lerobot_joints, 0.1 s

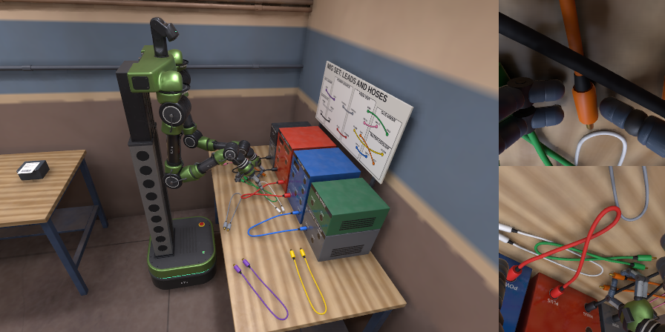R joints 14 -13 140 -4 -84 -148, 421 -275 182, 20 24 -95, -76 65 0, 126, tips 0 -75 146, 12 74 146, -12 74 147. L joints -28 5 92 -17 -58 -137, 525 -8 5, 3 -20 -98, 99 13 1, 27, tips 0 23 130, 12 -22 131, -12 -21 131. Torso joints 631. Base. Camera 159 -1371 1061, 19 80 -56, 98 -20 4
{"right_j1.pos": 14.1, "right_j2.pos": -13.0, "right_j3.pos": 140.0, "right_j4.pos": -4.1, "right_j5.pos": -83.9, "right_j6.pos": -148.2, "right_grip.pos": 100, "right_thumb_x.pos": 0.0, "right_thumb_y.pos": -75.5, "right_thumb_z.pos": 145.5, "right_index_x.pos": 11.5, "right_index_y.pos": 74.4, "right_index_z.pos": 146.5, "right_middle_x.pos": -11.5, "right_middle_y.pos": 73.8, "right_middle_z.pos": 146.5, "left_j1.pos": -27.6, "left_j2.pos": 4.8, "left_j3.pos": 91.7, "left_j4.pos": -16.6, "left_j5.pos": -57.7, "left_j6.pos": -136.9, "left_grip.pos": 21, "left_thumb_x.pos": 0.0, "left_thumb_y.pos": 22.6, "left_thumb_z.pos": 129.7, "left_index_x.pos": 11.5, "left_index_y.pos": -21.5, "left_index_z.pos": 130.7, "left_middle_x.pos": -11.5, "left_middle_y.pos": -21.2, "left_middle_z.pos": 130.6, "t1.pos": 631.0, "forward.pos": 0.0, "left.pos": 0.0, "turn_left.pos": 0.0}

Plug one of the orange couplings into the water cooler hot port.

{"right_j1.pos": 14.1, "right_j2.pos": -13.0, "right_j3.pos": 140.0, "right_j4.pos": -4.1, "right_j5.pos": -83.9, "right_j6.pos": -148.2, "right_grip.pos": 100, "right_thumb_x.pos": 0.0, "right_thumb_y.pos": -75.4, "right_thumb_z.pos": 145.6, "right_index_x.pos": 11.5, "right_index_y.pos": 74.3, "right_index_z.pos": 146.5, "right_middle_x.pos": -11.5, "right_middle_y.pos": 73.7, "right_middle_z.pos": 146.6, "left_j1.pos": -27.6, "left_j2.pos": 5.0, "left_j3.pos": 91.2, "left_j4.pos": -16.6, "left_j5.pos": -57.5, "left_j6.pos": -136.5, "left_grip.pos": 22, "left_thumb_x.pos": 0.0, "left_thumb_y.pos": 23.1, "left_thumb_z.pos": 129.1, "left_index_x.pos": 11.5, "left_index_y.pos": -21.8, "left_index_z.pos": 130.8, "left_middle_x.pos": -11.5, "left_middle_y.pos": -21.1, "left_middle_z.pos": 130.8, "t1.pos": 631.0, "forward.pos": 0.0, "left.pos": 0.0, "turn_left.pos": 0.0}
